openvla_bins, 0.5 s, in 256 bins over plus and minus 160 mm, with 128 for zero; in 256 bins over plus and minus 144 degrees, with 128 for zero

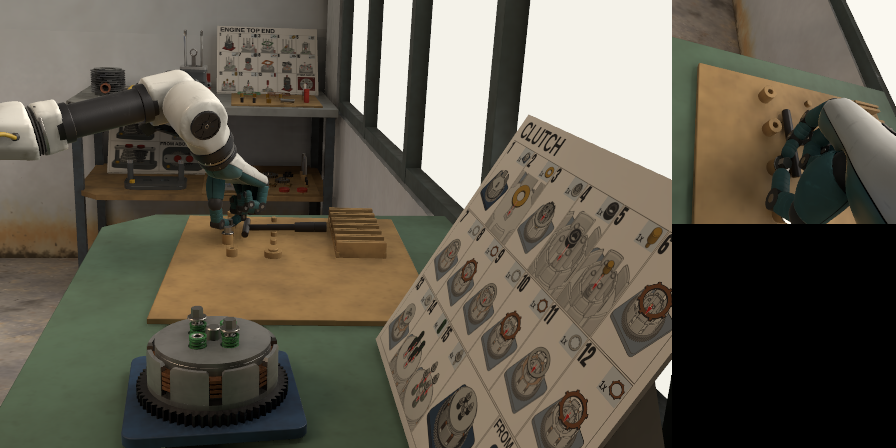R -165 8 1240, -3 96 27, 47 -23 85, 4, tips 18 32 106, 18 59 108, 7 43 68, -10 40 61, -21 40 55. Base. Camera 1175, 4 -96 -28

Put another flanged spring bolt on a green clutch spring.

129 115 124 128 128 128 1 128 128 128 128 128 128 128 128 128 128 129 127 128 128 128 128 128 128
